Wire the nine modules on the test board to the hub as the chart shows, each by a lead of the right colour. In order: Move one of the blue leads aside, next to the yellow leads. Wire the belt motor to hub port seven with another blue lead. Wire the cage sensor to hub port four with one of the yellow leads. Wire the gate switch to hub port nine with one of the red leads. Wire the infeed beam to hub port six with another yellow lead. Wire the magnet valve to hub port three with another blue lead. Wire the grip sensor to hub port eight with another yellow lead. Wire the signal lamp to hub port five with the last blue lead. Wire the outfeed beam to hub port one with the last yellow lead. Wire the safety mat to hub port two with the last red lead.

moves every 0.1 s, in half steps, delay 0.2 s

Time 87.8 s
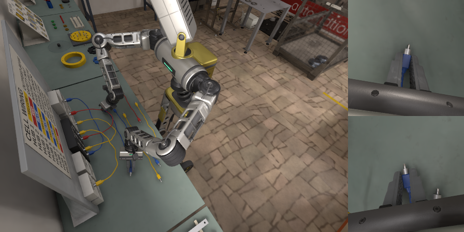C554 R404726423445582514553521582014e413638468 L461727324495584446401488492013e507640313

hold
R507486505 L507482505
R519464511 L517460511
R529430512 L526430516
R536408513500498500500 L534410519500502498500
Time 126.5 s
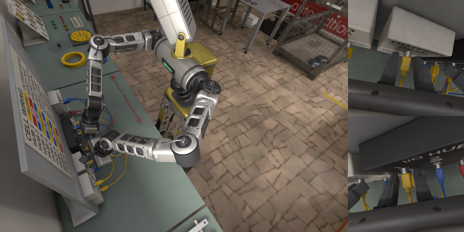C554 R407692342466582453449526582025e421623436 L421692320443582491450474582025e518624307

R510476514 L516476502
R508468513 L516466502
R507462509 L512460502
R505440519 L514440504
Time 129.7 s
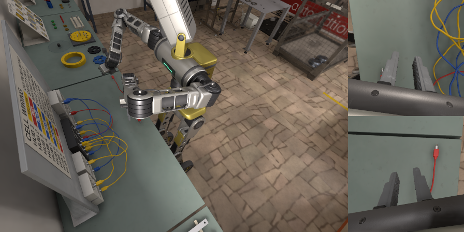C554 R403697476453580538566503575025e434629523 L460697386507591458404495472025e478618347

R508570568506528503500 L508570566503472494500
R507556546504518501500e501514496 L505558545502482498500e497566536
R503538523 L502538527e502550516
R502518510 L500518512e501522508
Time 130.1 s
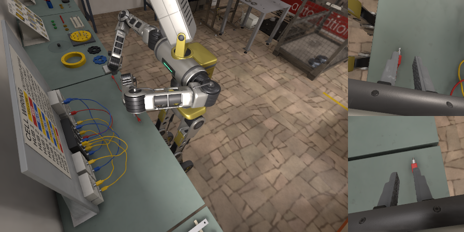C554 R404711495464577553583501556025e437632526 L462711404522590463414500449025e472632362

L500506502
R500500500 L500500500500500500500
hold
hold
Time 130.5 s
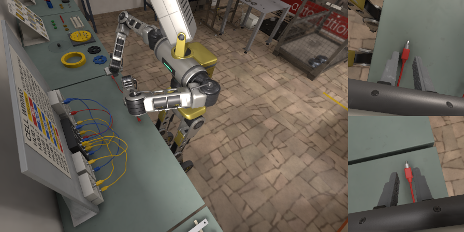C554 R405716498465576554584500554025e437634526 L462717407523591464415500447025e472638364

R494522515500502500500 L506522487
R488544527500504498500 L511544477500502500500e512542475
R491548521500504498500 L509548483
R497538506e488514486 L503540494
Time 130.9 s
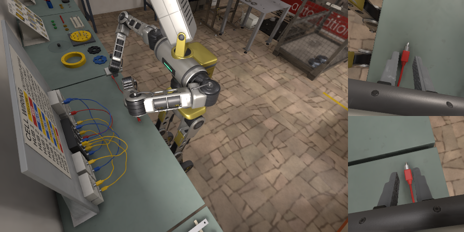C554 R404719500466577555585500553025e437634526 L463720405523591464415500447025e472639364

R500528500e493512493 L500528500
R500518500 L500518500
hold
hold
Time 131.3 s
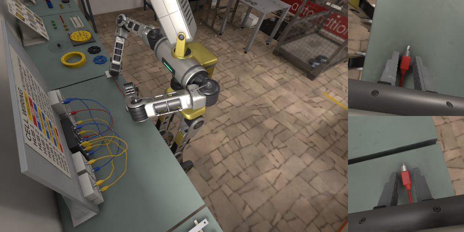C554 R403727502467577555586499552025e435636524 L464727404523591464415500447025e474646363

R502500500500500500475 L500500500500500502475
hold
R500500500 L500500500
hold
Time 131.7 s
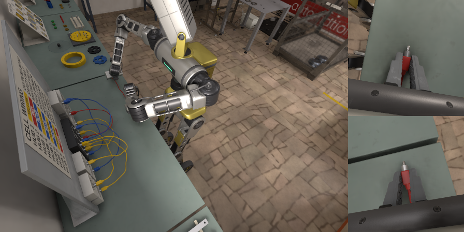C554 R403727502467577555586500552014e434637523 L464728404522591464415500447013e474647363

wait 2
R501486496 L498484502
R501466492 L496464501
R500438484500498500500 L492436499500502500500
R498416473500496502500 L487412494500504498500
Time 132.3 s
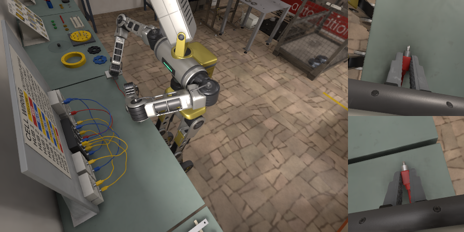C554 R403725501467577555586500552013e435637524 L463726404522591464415499447013e474646363

R493406463496488501500 L480398487500514498500
R489406454492478503500 L472396482500524500500
R484410443490470502500 L465398475498530500500
R479416438490468502500 L462404470498532500500
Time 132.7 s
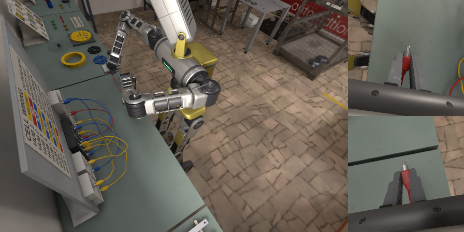C554 R402707494463578551582502557013e439633528 L460706402519591463411500454013e473636359

R475432436488466502500 L461420464500534500500
R475452436487464504500 L461438462500536500500e513438482
R475478440487464504500 L461460460498536500500e513450484
R474500444487464504500 L461480460498536500500e513470478
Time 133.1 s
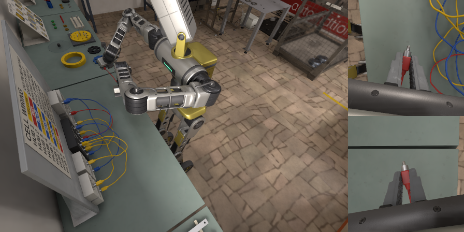C554 R398691481451581533565509575013e443631531 L452687395509591459403500477013e474622354

R474512446485464504500 L461492460500536500500
R476518446485464504500 L463496460500536500500
R477520448485464504500 L463496462500538500500
R479520448487464504500 L463498464500538500500
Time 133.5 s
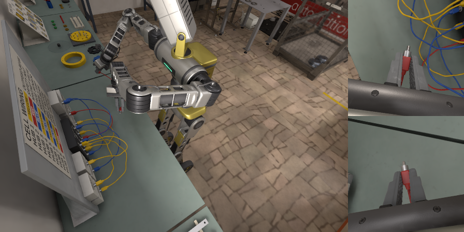C554 R392691469443581510542519589013e443631531 L443683387498591458400500505013e477615350

R482518447487464504500 L463496464500536500500
R482518445486464502500 L463496464500536502500
R482520445486464502500 L461496466500536502500
R482520445487464504500 L461494466500536500500e515508470
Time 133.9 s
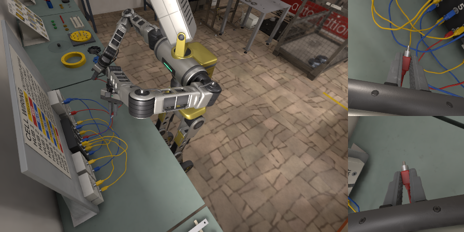C554 R388695457441580486517529594013e442631531 L435682379486591460405500532013e480613343

R484520445487464504500 L461494466500536500500e517510468
R484520445485466504500 L463496466500538500500
R484520441485466504500 L461496466498538502500
R483524437488464502500e464500470 L456500467500536502500
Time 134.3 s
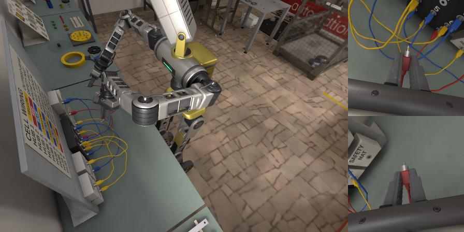C554 R384700445446576463491538592013e439632528 L427681371476591465418500557013e484614337

R477532424488464502500 L450512466500536500500
R470536415487466504500 L445526464500536500500
R470544413490470502500 L445540464500530500500
R470544419492478503500 L452546469500522500500
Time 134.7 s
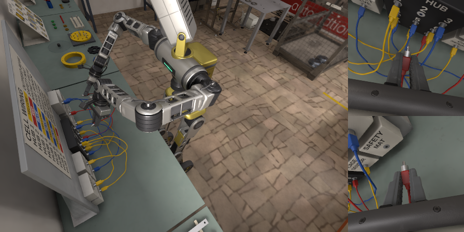C554 R379706429457570443466546582013e431633521 L417682364467590473436500577013e487616332

R477534440494488501500 L465538479500512500500
R485524463 L477526489
R494510483 L491512495
hold
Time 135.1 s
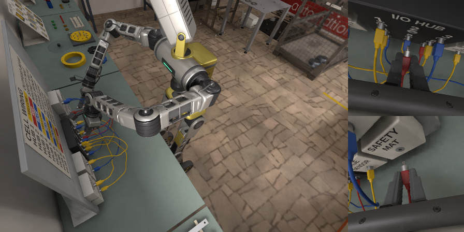C554 R374714414465566433454550574013e421636505 L407691358464590478447500585013e486623331

hold
hold
R488500496 L490498497
R479498491502500500500 L481498491
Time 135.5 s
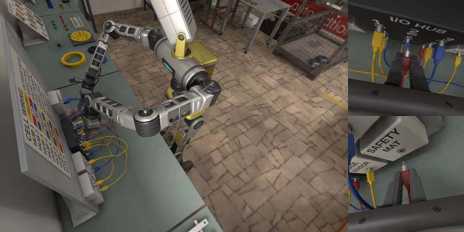C554 R373715413465566433455550574013e420638502 L407692357463590478448500585013e486624332

R480498487 L479500489500502500500
R481498489 L483500489
R485500492 L485500492
R487500494 L487500494
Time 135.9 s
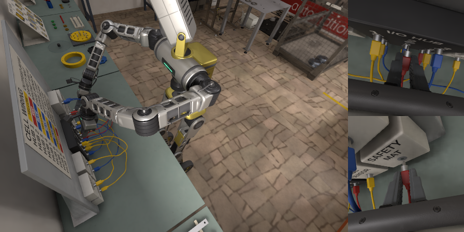C554 R370715411465566434455550574013e418635498 L403692355463590478448500585013e485625333

R483502493 L485500492
R479502491 L481500489
R477502489 L478500487
R473500488 L476500486
